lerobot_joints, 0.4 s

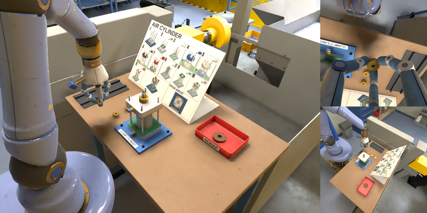R joints -14 9 24 121 -5 50 -28, 349 211 113, 1 0 -100, 36 93 0, 21, tips 0 -19 146, 15 9 146, -17 10 146. Torso joints 503. Base. Camera 1 -407 646, 57 52 -64, 69 -72 3
{"j1.pos": -14.0, "j2.pos": 8.7, "j3.pos": 23.9, "j4.pos": 121.5, "j5.pos": -4.7, "j6.pos": 50.3, "j7.pos": -28.3, "grip.pos": 15, "thumb_x.pos": 0.0, "thumb_y.pos": -18.6, "thumb_z.pos": 146.0, "index_x.pos": 15.0, "index_y.pos": 8.6, "index_z.pos": 145.6, "middle_x.pos": -16.7, "middle_y.pos": 9.7, "middle_z.pos": 146.0, "t1.pos": 503.4, "forward.pos": 0.0, "left.pos": 0.0, "turn_left.pos": 0.0}

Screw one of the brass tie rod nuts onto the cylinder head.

{"j1.pos": -12.7, "j2.pos": 3.0, "j3.pos": 23.8, "j4.pos": 115.3, "j5.pos": -1.5, "j6.pos": 61.8, "j7.pos": -31.8, "grip.pos": 4, "thumb_x.pos": 0.0, "thumb_y.pos": -8.0, "thumb_z.pos": 141.6, "index_x.pos": 3.0, "index_y.pos": 2.0, "index_z.pos": 139.1, "middle_x.pos": -3.6, "middle_y.pos": 1.7, "middle_z.pos": 139.4, "t1.pos": 503.4, "forward.pos": 0.0, "left.pos": 0.0, "turn_left.pos": 0.0}
